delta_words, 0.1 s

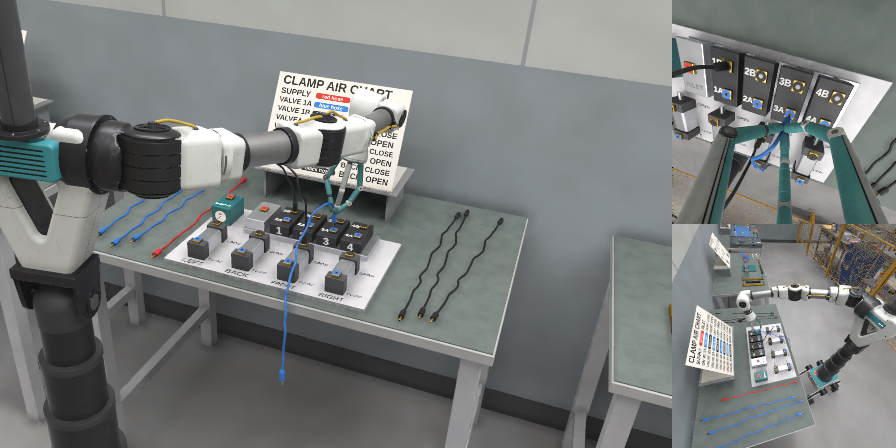R 39 832 1584, -23 96 -16, 80 10 -59, 3, tips 0 -8 200, 6 3 198, -7 6 200. Base. Camera 1803, 2 48 87, 100 -5 0

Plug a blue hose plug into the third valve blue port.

R right 1 down 6 near 2 tipaway 0 close 3t500508497i494496498m510493496 B500500500
